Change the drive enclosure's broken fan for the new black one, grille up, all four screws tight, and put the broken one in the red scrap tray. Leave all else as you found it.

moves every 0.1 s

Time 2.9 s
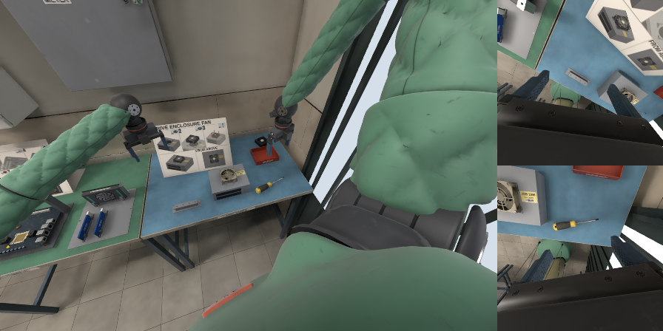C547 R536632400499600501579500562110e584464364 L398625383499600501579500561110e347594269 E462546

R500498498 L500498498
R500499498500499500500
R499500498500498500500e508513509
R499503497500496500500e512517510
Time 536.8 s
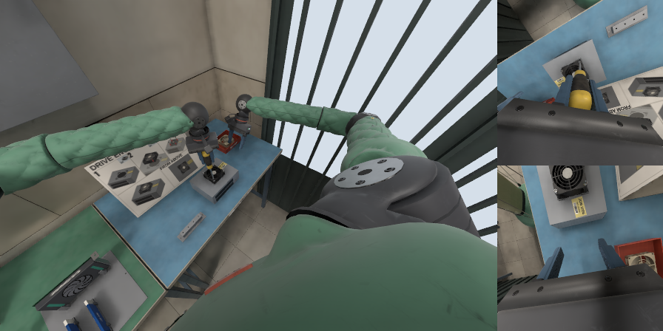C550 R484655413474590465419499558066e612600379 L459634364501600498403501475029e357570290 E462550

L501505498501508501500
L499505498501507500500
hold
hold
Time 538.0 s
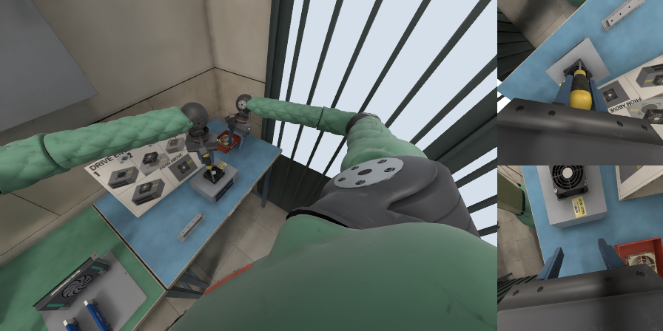C550 R484655413474590465419499558066e612600379 L459634364501600498400501492029e357569290 E462550

L499505499501509500500
L499506498501509500500
L501506498501508501500
L501506498501508501500
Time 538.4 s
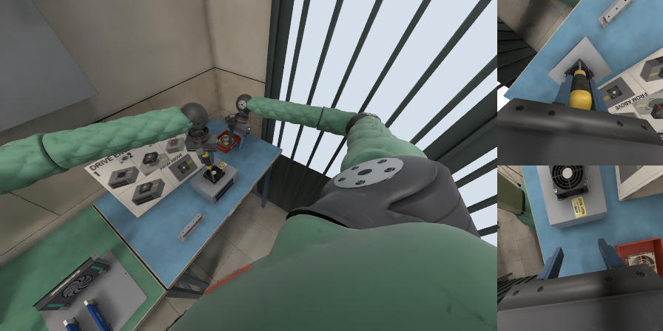C550 R484655413474590465419499558066e612600379 L459634364501600499400501503029e357569290 E462550

L499506500500507500500
hold
L499506498501502500500
hold
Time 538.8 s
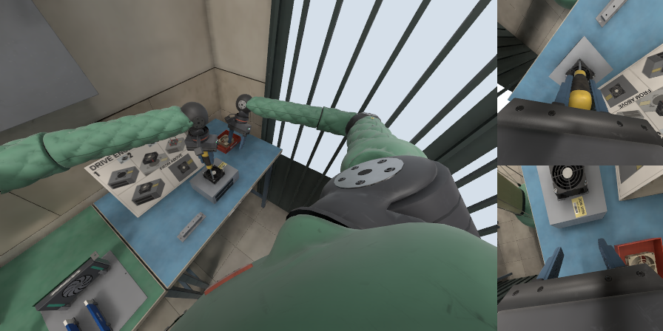C550 R484655413474590465419499558066e612600379 L458634364501600498400501508029e357569290 E462550

L500506498
hold
L501506498501503501500
L499506498501506500500
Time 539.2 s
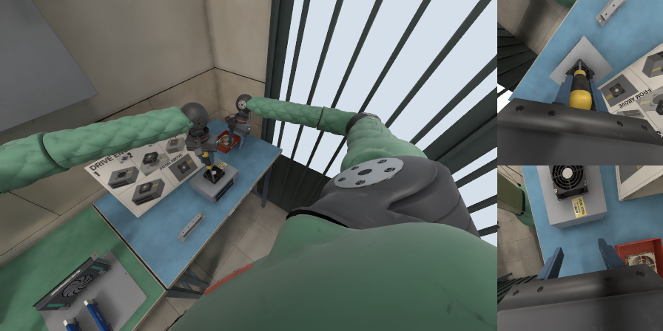C550 R484655413474590465419499558066e612600379 L459634364500600499400500509029e357569290 E462550

L499506500500507500500
L499506500500508500500
L501506499501509501500
L499506497502508500500
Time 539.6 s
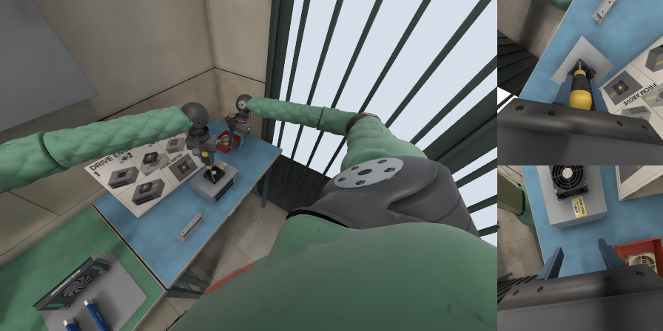C550 R484655413474590465419499558066e612600379 L459634365500600498402501519029e357568290 E462550

L499506499501508500500
L499506499501509500500
L501505499501509501500
L499505499501508500500
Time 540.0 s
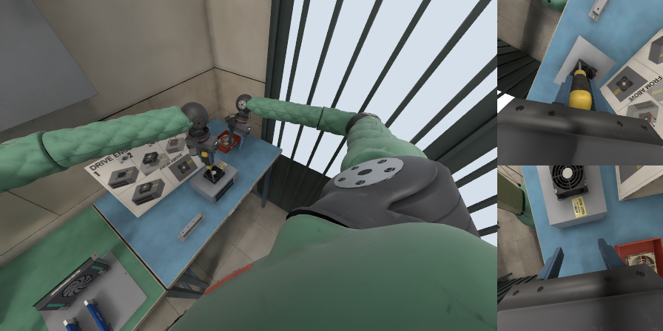C550 R484655413474590465419499558066e612600379 L459634365500600498404501529029e357568290 E462550

L499505499501507500500
hold
hold
hold
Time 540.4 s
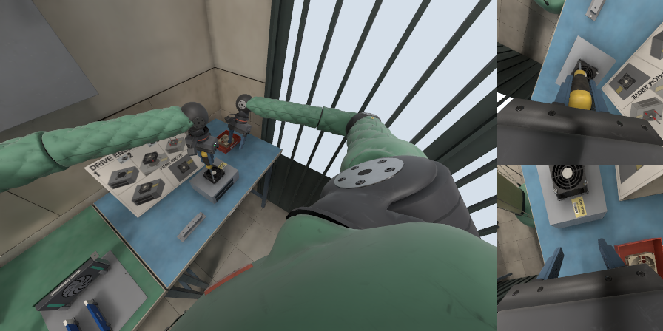C550 R484655413474590465419499558066e612600379 L458634365500600498406501533029e357568290 E462550

L501506499501503501500
L499506499501506500500
L500505499501508500500
L499505497502508500500
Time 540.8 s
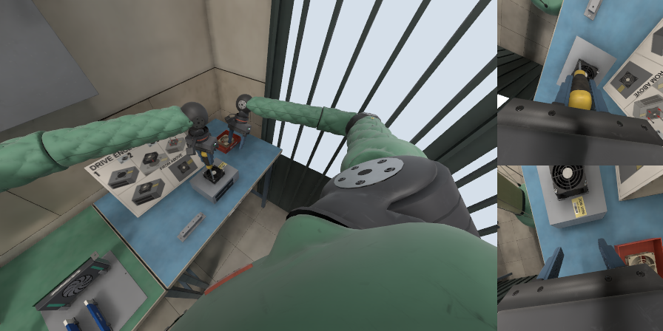C550 R484655413474590465419499558066e612600379 L458634365500600498408501538029e357568290 E462550

L499506497502508500500
L499506499501509500500
L501505500500509501500
L501505499501509501500
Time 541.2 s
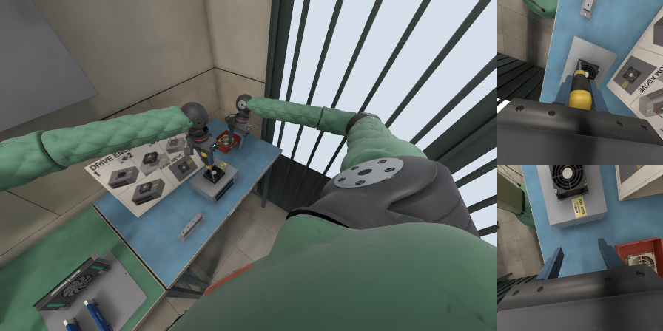C550 R484655413474590465419499558066e612600379 L458634365500600498412501548029e357567291 E462550

L500505499501509500500
L500506499501509500500
L500506499501507500500
hold
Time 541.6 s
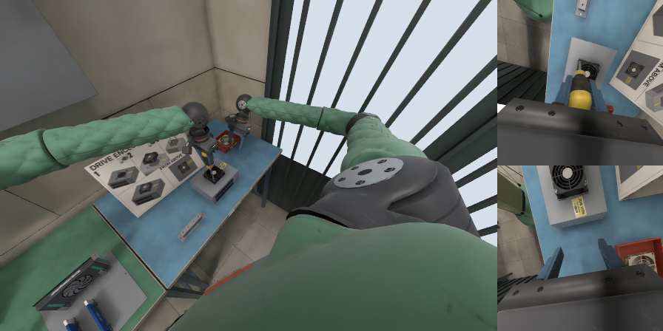C550 R484655413474590465419499558066e612600379 L458634365499600498417500556029e357566291 E462550

hold
L500501498501500500500
L500502498501499500500
L500500499
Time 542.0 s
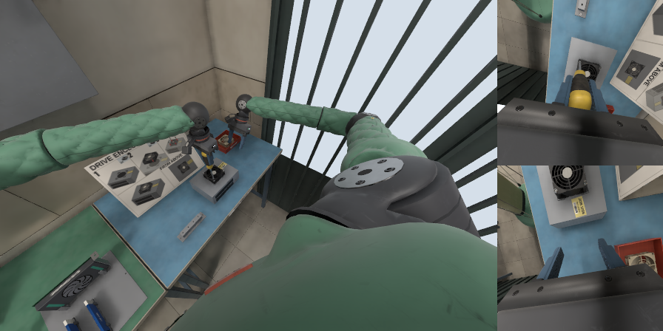C550 R484655413474590465419499558066e612600379 L459634365499600498417500556029e357566291 E462550

L500496499
L500492498
L499489497502499499500
L500488498502496500500
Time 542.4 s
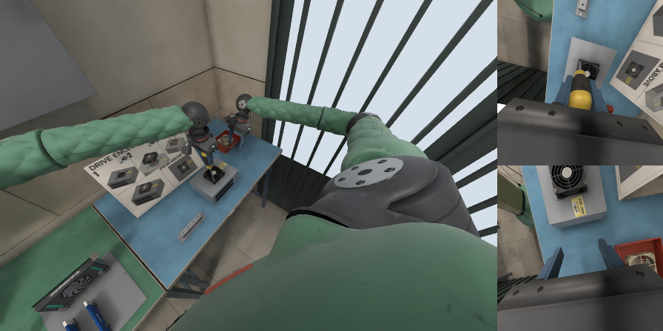C551 R484655412474590465419499558066e613600378 L459633364500600498417501555029e357566289 E462550

L500490499501491500500
L500497500500482500500
L500499502500472500500
L500500506499461500500
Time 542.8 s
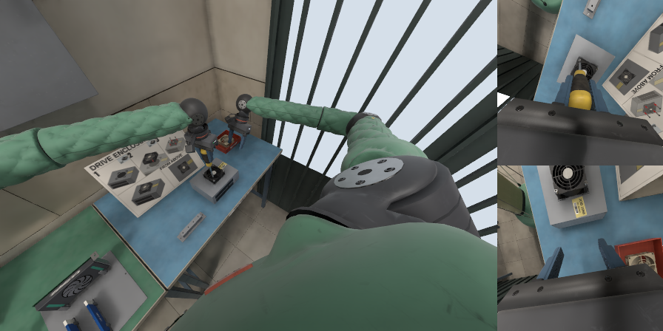C550 R484655412474590465419499558066e612600378 L458631365500600499405500532029e357566290 E462550

L500499508499454500500e507508505
L500499506500449500500
L500498504501448500500
L500499506500446500500e507512505
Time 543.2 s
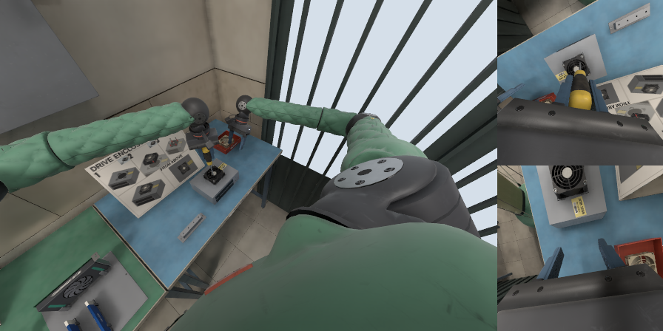C551 R484657412474590465418499558066e612600378 L459632368501600499408500460029e359571290 E462550

L500498507500447500500
L500499508500447500500
L500498508500447500500e509511506
L500498508500446500500
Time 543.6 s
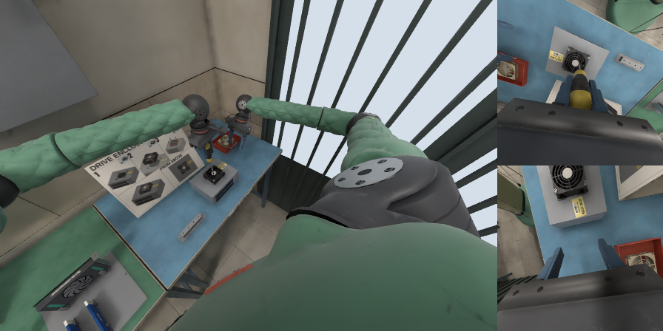C551 R484656412474590465419499558066e612600378 L459631372502600499464500407029e361574292 E462550

L500498508500447500500
L498498508500447499500e509511505
L497499508500446499500
L499499508500447500500
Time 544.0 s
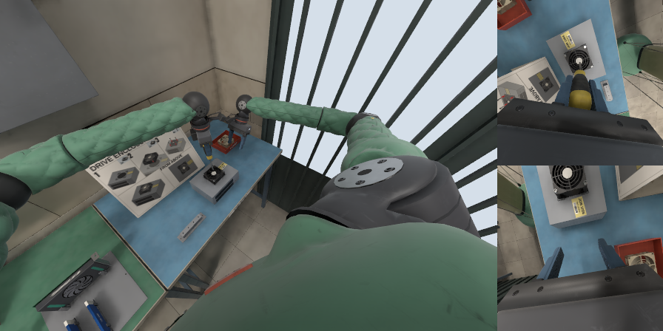C551 R484656412474590465419499558066e612600378 L459631377502600501541500409029e363578293 E462550

L499499508500447500500
L499498508500446500500e510512506
L499499507500446500500
L498498508500447500500
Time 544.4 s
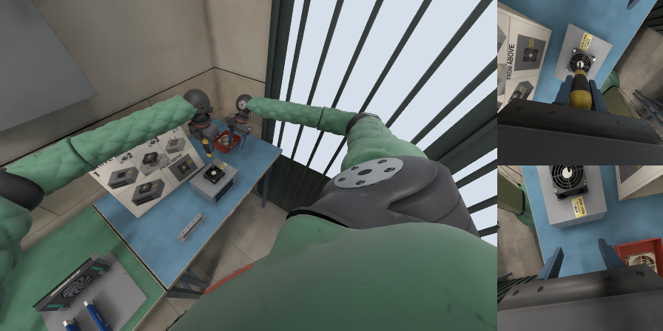C551 R484656412474590465419499558066e612600378 L458631381501600502594499466029e366583294 E462550

L496498507500447499500e509513504
L496499507500447499500
L497498507500446500500
L498498506500447500500e512514504
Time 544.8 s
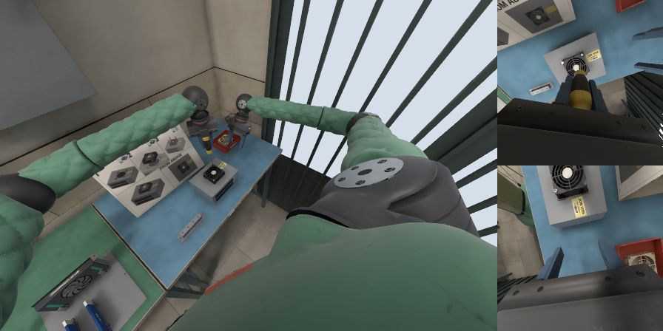C551 R484655412474590465419499558066e612599378 L456630385500600502590499543029e368588294 E462550

L499499506500447500500
L498499506500448500500
L499499505500451500500e511514504
L499498504500457500500
